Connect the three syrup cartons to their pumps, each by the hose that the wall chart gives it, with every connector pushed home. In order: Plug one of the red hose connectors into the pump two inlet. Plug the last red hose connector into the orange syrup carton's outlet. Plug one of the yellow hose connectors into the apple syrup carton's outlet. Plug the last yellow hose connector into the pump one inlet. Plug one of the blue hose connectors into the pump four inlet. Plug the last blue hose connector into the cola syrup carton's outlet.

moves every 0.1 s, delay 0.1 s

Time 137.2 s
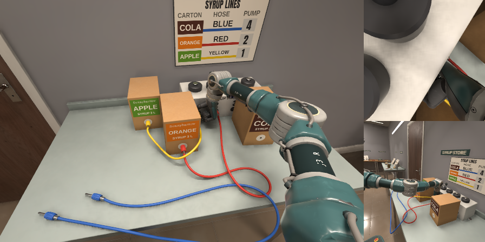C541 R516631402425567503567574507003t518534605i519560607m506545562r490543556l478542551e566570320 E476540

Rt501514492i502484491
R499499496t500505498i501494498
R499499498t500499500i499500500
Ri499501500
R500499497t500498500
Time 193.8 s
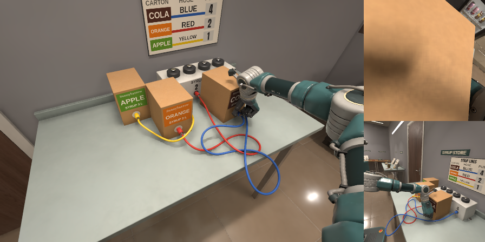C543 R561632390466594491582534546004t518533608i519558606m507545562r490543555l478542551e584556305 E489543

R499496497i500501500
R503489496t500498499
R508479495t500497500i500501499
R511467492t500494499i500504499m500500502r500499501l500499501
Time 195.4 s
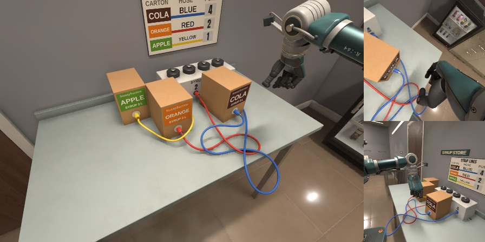C543 R573579369466594492582534546017t517524606i517569608m506543574r490540566l478539559e603539285 E489543

hold
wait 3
R499499498
hold
R500499497
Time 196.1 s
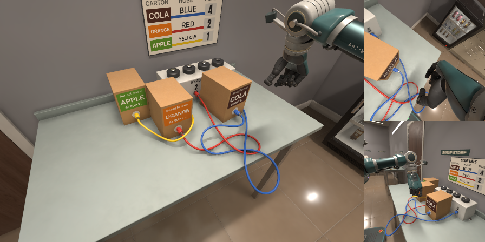C543 R573578368466594491582534546017t517524606i517569608m507543574r490540566l478539559e603539285 E489543

hold
R499499498
hold
hold
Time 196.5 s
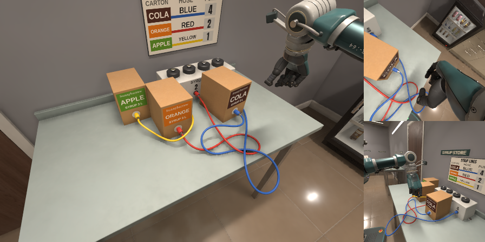C543 R573578368466594491582534546017t517524606i517569608m507543574r490540566l478539559e603539285 E489543

hold
hold
hold
hold
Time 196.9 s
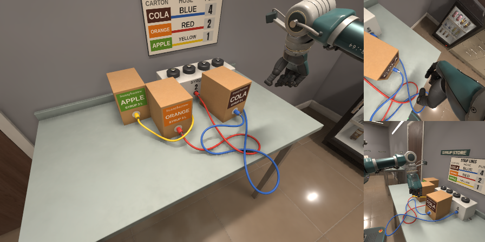C543 R573578368466594491582534546017t517524606i517569608m507543574r490540566l478539559e603539285 E489543

hold
hold
hold
hold
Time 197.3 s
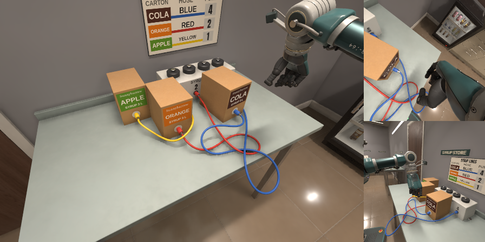C543 R573578368466594491582534546017t517524606i517569608m507543574r490540566l478539559e603539285 E489543

done
